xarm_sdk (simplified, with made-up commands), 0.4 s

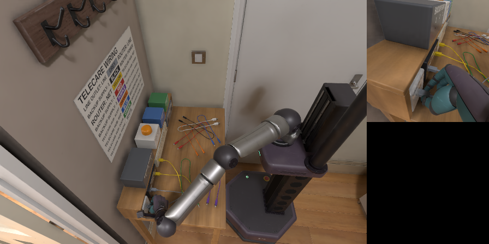R 666 344 843, 52 -4 -85, 1 -100 5, 1, tips 15 36 123, 16 60 125, 6 45 63, -10 43 56, -22 42 51. Base. Camera 395 685 1845, 14 -67 -73, -99 -13 -6
arm.set_servo_cartesian([665.9, 344.2, 843.3, 176.6, -31.5, 2.2])
arm.set_gripper_position(9)
arm.move_thumb(15.0, 36.5, 123.3)
arm.move_index(15.6, 59.7, 125.1)
arm.move_middle(6.3, 45.3, 62.9)
arm.move_ring(-10.2, 42.8, 56.3)
arm.move_little(-21.8, 41.9, 51.3)
base.move(0.0, 0.0, 0.0)

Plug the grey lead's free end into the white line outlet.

arm.set_servo_cartesian([669.7, 345.8, 843.1, 176.8, -31.8, 2.4])
arm.set_gripper_position(0)
arm.move_thumb(20.6, 65.3, 109.2)
arm.move_index(22.6, 27.6, 108.1)
arm.move_middle(6.2, 45.4, 62.8)
arm.move_ring(-10.3, 43.2, 56.2)
arm.move_little(-22.0, 41.9, 51.6)
base.move(0.2, 0.1, 0.0)
